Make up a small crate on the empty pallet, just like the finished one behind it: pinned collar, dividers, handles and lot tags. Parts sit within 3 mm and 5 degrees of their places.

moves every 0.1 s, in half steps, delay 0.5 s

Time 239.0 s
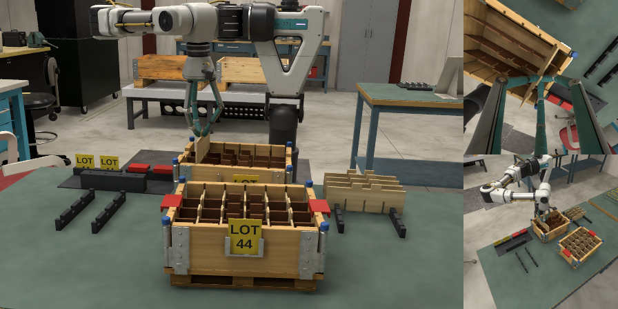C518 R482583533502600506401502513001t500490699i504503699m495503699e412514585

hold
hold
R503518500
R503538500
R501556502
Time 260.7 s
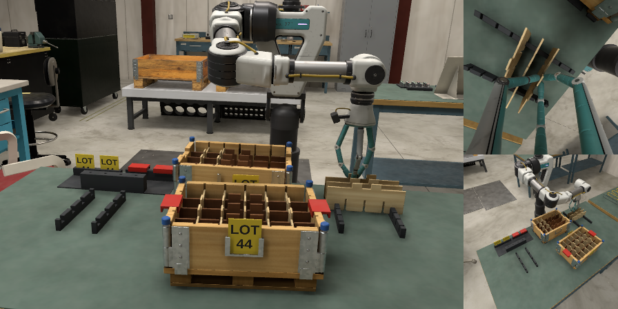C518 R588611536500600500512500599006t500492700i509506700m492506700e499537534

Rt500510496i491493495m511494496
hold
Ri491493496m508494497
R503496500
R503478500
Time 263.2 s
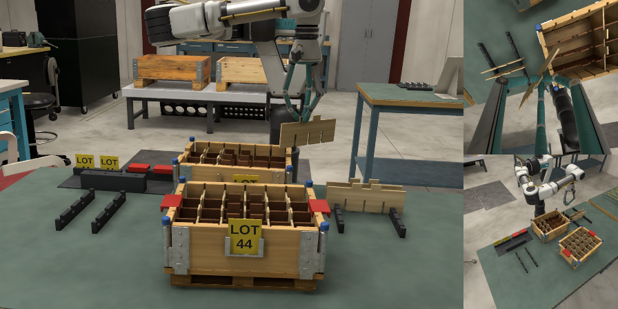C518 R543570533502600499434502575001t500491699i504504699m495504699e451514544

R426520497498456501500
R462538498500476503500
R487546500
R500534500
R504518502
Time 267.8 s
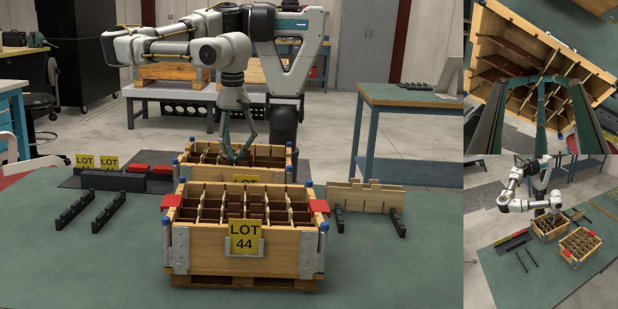C518 R504599529504600506401503513003t500490700i505504700m494505699e425530568

hold
hold
R501498502i502500500m499500501
R501488502i502500500
R503468500i503500500m499500500
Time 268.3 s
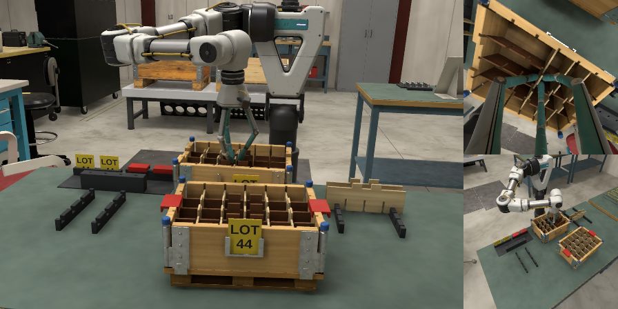C518 R505598529504600506401503513014t500485700i510507700m489507699e425529568

R520456502498508501500i502500500
R548452501500524503500i501500500
R587464500501544504500t500496500i503502500m496502500
R622476499500564506500
R645488498500576506500
R658496497500584506500e618504408
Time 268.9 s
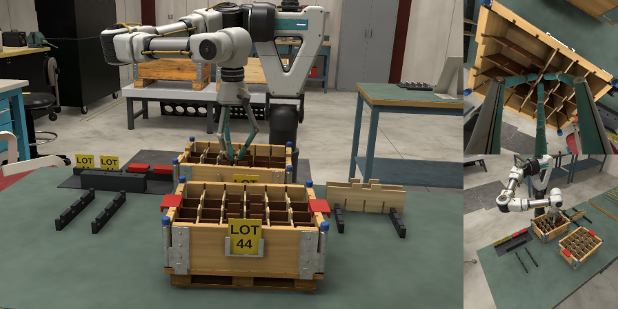C518 R505594529504600506401503514017t500485700i513507699m488507699e425528568

R659500499500586506500
R661502498498588507500
R660502501497588505500
R660500501497588503500
R660502501497586503500
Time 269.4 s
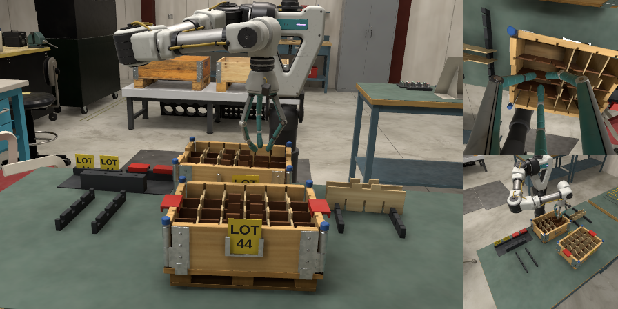C518 R529590529503600504416500555024t500481700i516509699m484509699e443528550

R657502500497586503500
R646508499497580503500
R626516501496568501500
R592532501496550501500
R554552502497530500500
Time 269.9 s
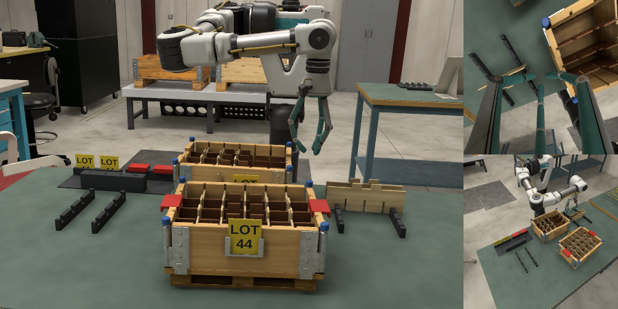C518 R562590528501600502466498594025t500481700i516509699m484509699e475529536

R523562502
R506564500
R501550502
R501530502
hold
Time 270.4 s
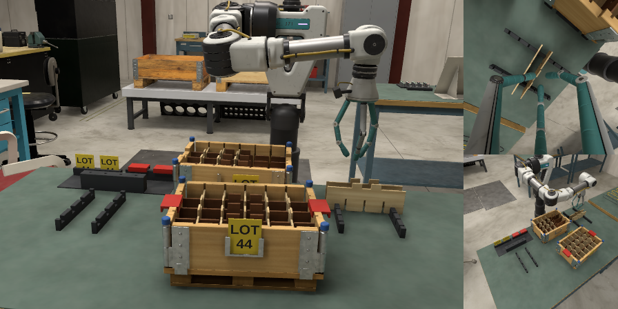C518 R586596527499600501510499599025t500481700i516509699m484509699e498532533

hold
hold
hold
R503512503
R503524503t500502500i498499500m502499500
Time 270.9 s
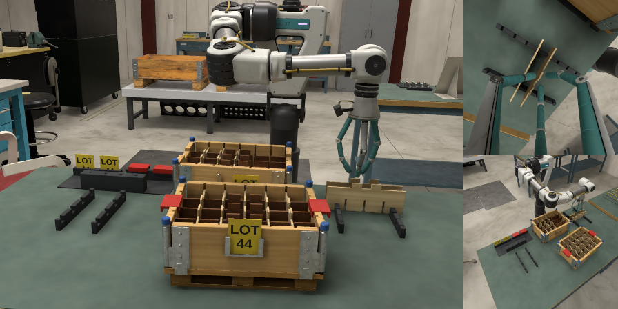C518 R587605527500600500512500599025t500481700i516509699m484509699e498537534

R503532503t500505498i494497498m505497498
R501530502t500503500i498499500m502499500
R501522502t500504500i497498500m503498500
Rt500503501i498499501m502499501
Rt500505500i496498500m503498500
Rt500505500i496498500m504498500
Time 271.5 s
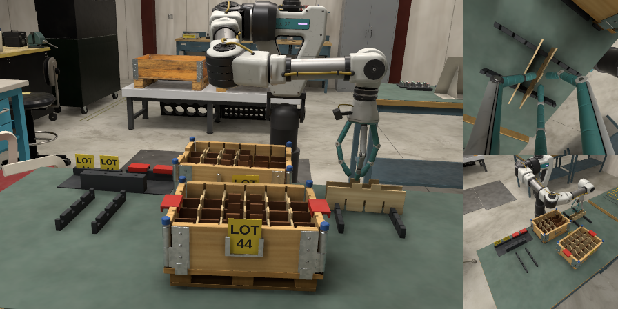C518 R587609527500600500512500599020t500484699i514508699m486508699e498538535

Rt500505500i496498500m504498500
Rt500501500i496498500m504498500
Rt500499500i496497500m499500500
Ri496497500
Ri496497500
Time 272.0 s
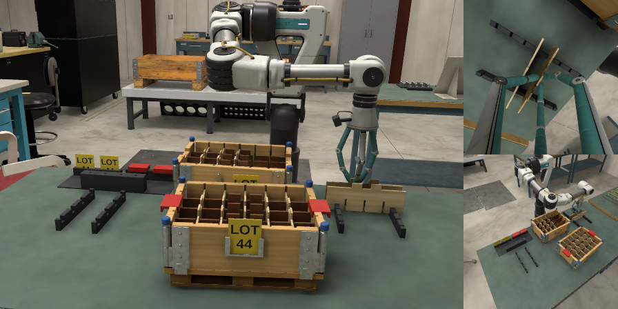C518 R587611527500600500512500599009t500490700i509506699m490506699e498540535

Rt500506498i496497498m506497498
Rt500511496i492494495m511494496
Rm511494496
Ri492493496m508494497
R503494503i492492496m507494497
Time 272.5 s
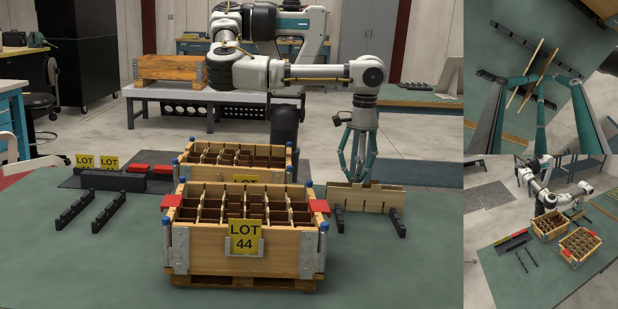C518 R587611527500600500512500599006t500489700i505504700m490506699e498540535

R503478503m508494497
R501454502
R501420502
R501390502i491494496
R504374502
R500372503498498501500e504422486
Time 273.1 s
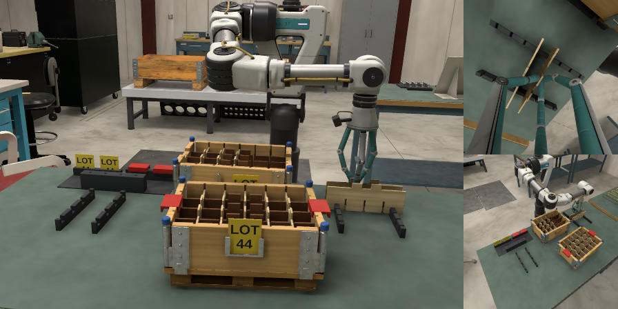C518 R587611527500600500512500599001t500491699i504504699m495504698e498539535

R488390505500490500500e485418489
R467410504500478500500
R430434504500456500500
R395448505500434500500
R368460505500416500500e364462518
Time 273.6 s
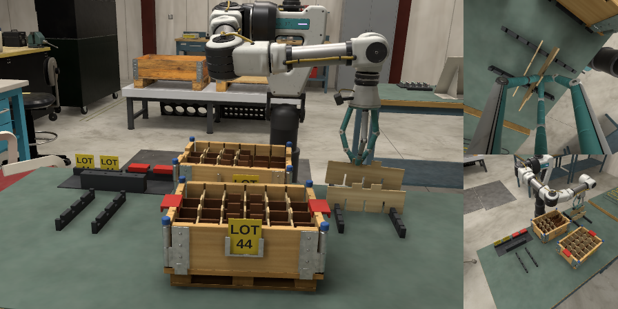C518 R587592527500600500512500599001t500491699i504504699m495504699e499528532

R356466506500408500500e354460529
R352470508500404500500e346468541
R353472509500404500500
R353474506500404500500
R356472506500404500500
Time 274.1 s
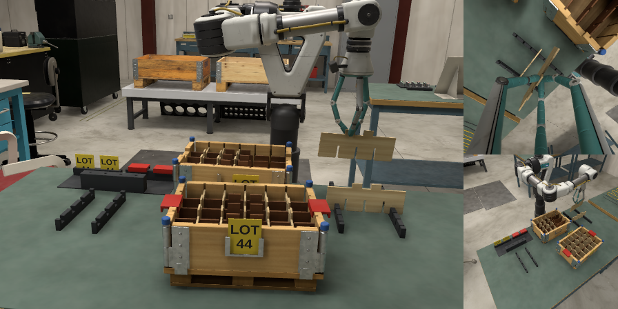C518 R574576528501600499484501599001t500491699i504504699m495504699e483517533

R356476506498406501500
R363482508498410501500
R387496506498424501500
R417512504500442500500
R454530502500466500500
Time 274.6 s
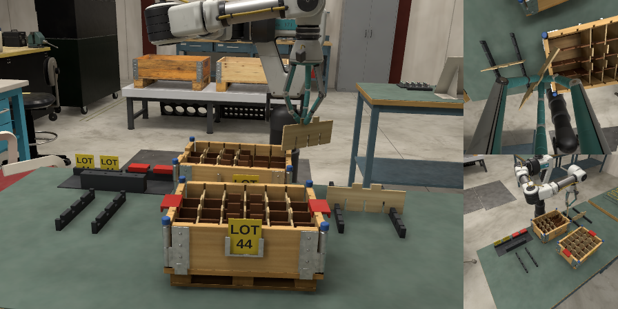C518 R542570528502600499425502566001t500491699i504504699m495504699e452513543

R481540503
R497532503
hold
R504504502
hold
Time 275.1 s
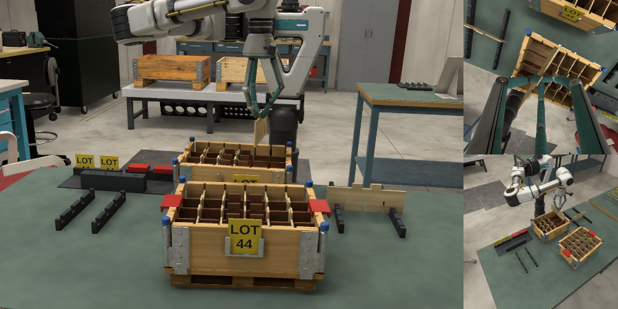C518 R517569529503600499401503516001t500491699i504504699m495504699e433516558

hold
R501504502
R501512502
R501522502
R501526502
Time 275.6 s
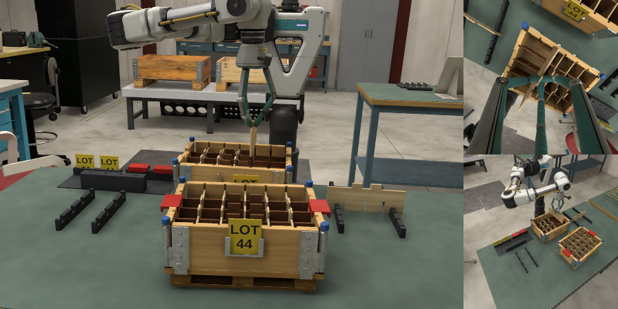C518 R516574529503600500401503512001t500491699i504504699m495504699e432518558

R501524504
R504518507
R504516507
R504516505
R503516500
R503512500
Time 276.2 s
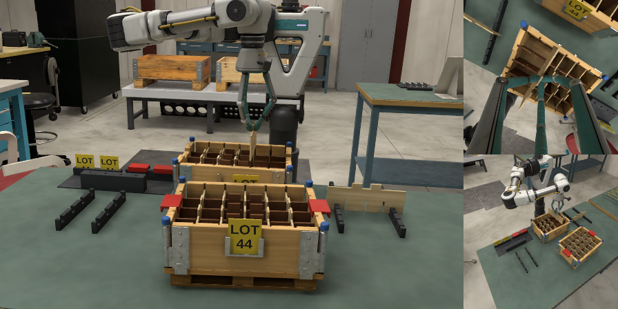C518 R516578529503600500401503512001t500491699i504504699m495504699e431520559

hold
R503502503
hold
hold
hold
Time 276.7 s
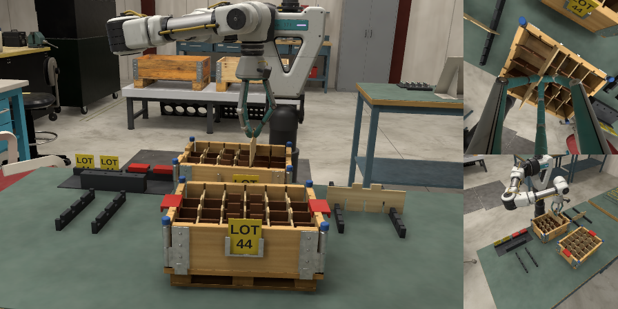C518 R516582530503600500401503512001t500491699i504504699m495504699e431522559

R503498497504500502500
R505498493508498501500
R504498489513498502500
R504498489513500502500
R505504493
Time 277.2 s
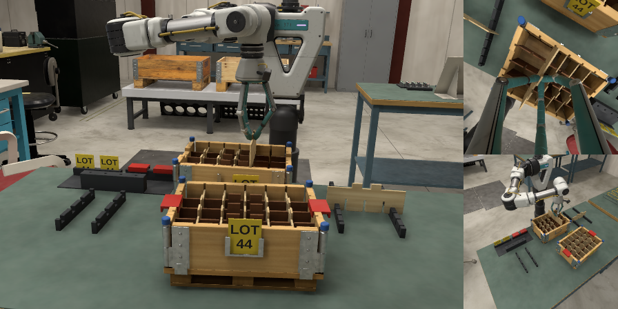C518 R516583530503600500401503512001t500491699i504504699m495504699e431522560

R503510497
R501524502
R501536502
R503546503e496518508
R504552502e496518508
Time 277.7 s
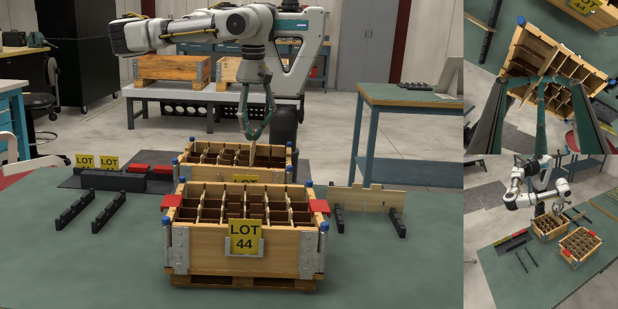C518 R516583528502600506401501511001t500491699i504504699m495504699e434523557

R503554503
R503554503
R501542502
R501528502t500506498i494495497m506496497
R503508500t500502499i498498499m502499499
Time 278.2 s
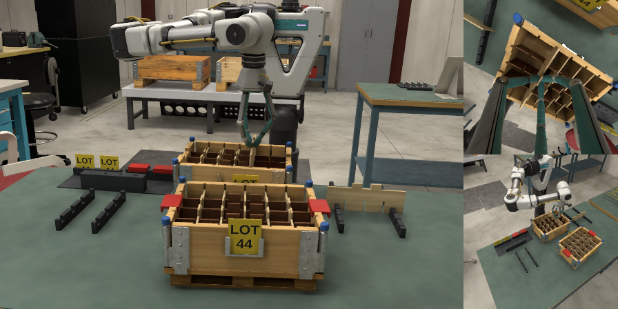C518 R516590528502600507401501512001t500491699i504504699m495504699e434526558

R503494503t500499500i501500500m499500500
R503488503t500499500i501501500m499500500
Rt500499500i502501500m498501500
Rt500498500i502501500m498501500
Rt500496500i503502500m497502500
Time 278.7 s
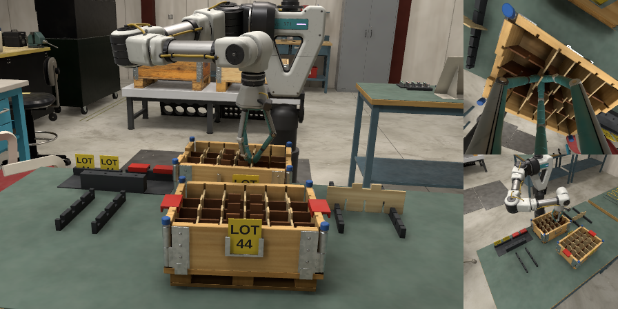C518 R516599528502600507401501512001t500491699i504504699m495504699e434529558

R503498500t500497500i504502500m497501500
Ri504502500m497501500
R503488500i504501500
R504468502m498500500
R521454500500510500500
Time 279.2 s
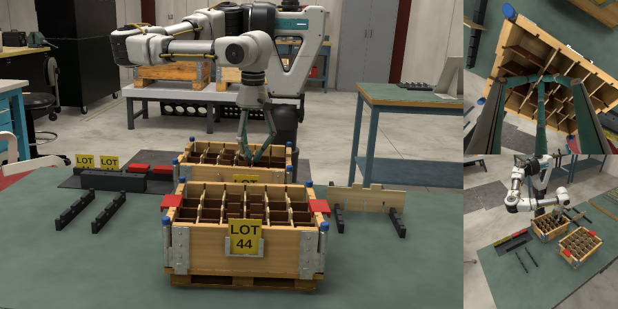C518 R516598528502600507401501512007t500488699i507506699m492506699e434529558

R549452496500530503500
R587464492498554504500t500495500i504502500m496503500
R622478486498576507500
R646490481496592508500
R658498482496600508500m499500501
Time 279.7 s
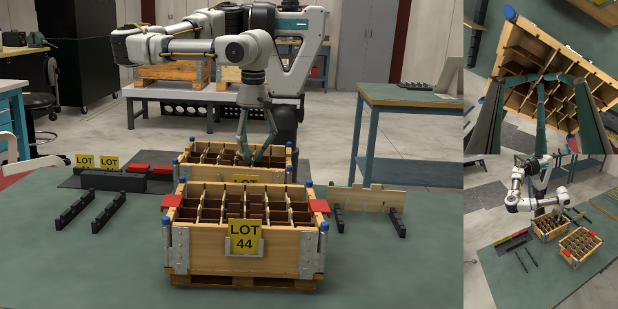C518 R516595528502600507401501512015t500486699i512508699m488507699e434527558

R660502482495602507500
R660502482495604504500
R660502482494604502500
R658502482494602502500
R646508484494596502500
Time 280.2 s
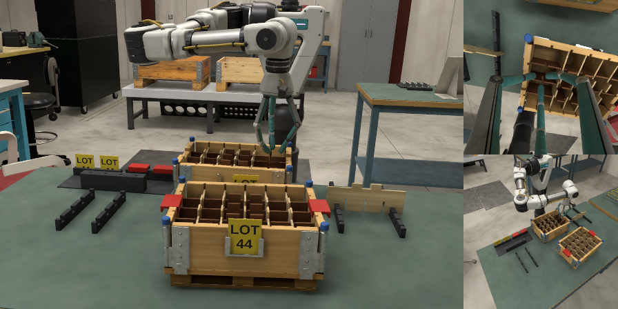C518 R537590525501600505417498555025t500481699i516510699m484510699e455527543

R627516486494584502500
R594532491494562500500
R556550495496536498500
R524562498
R506564500499506498500
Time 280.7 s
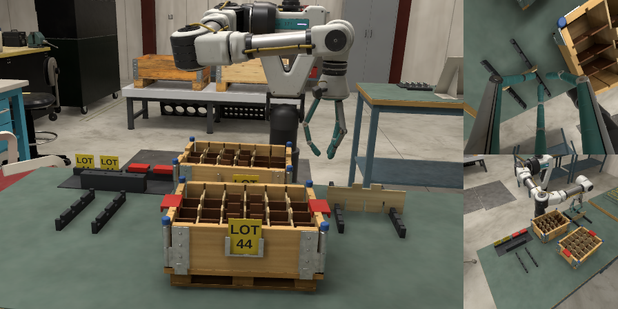C518 R570591520500600502477498597025t500481699i516510699m484509700e487528533

R503552503
R503530503
hold
hold
hold
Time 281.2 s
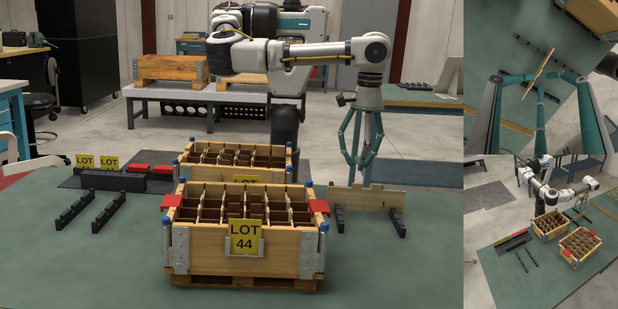C518 R586600518500600500512500599025t500481699i516510699m484509700e498533533

R501510502
R501524502t500502500i498499500m502499500
R501532502t500504499i496497499m506497498
R501532502t500502500i499499500m502499500
R503522503t500504500i497498500m504498500
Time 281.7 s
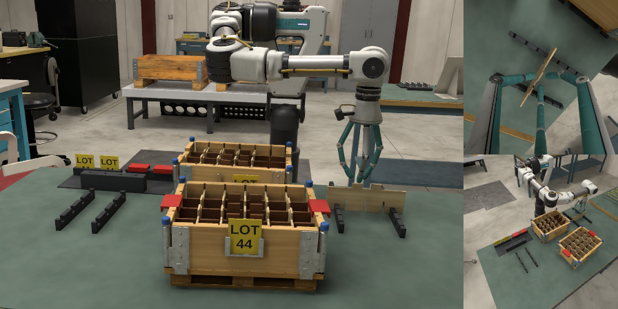C518 R586605518500600500512500599025t500481699i516510699m484509700e498535534

Ri497498501
Rt500504500m504498500
Rt500504500i496498500m504498500
Rt500504500i495497500m504498500
Rt500504500i495497500m504497500
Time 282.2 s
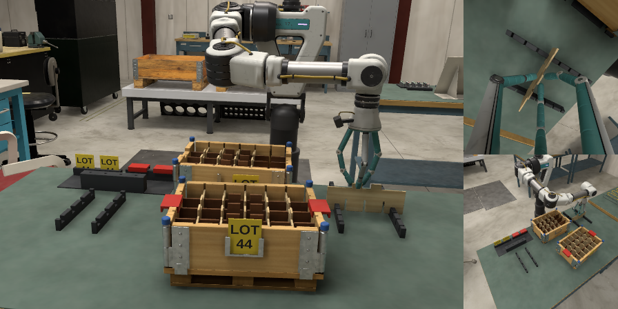C518 R586611518500600500512500599018t500484699i514508699m488507699e498538534

R501498502t500499500i496497500m504497500
Ri495497500m499500500
Rt500505499i496497498m504497498
Rt500510497i491494495m510494495
Rt500510497i491494495
